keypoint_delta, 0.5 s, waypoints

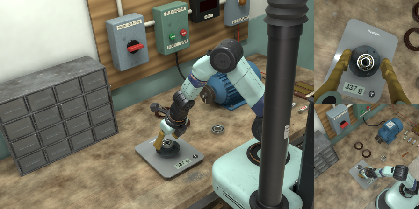R -41 686 927, -30 88 36, 76 0 65, 70. Camera 758, -5 50 86, 99 11 0

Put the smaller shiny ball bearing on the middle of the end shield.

R526420468478499482524499520
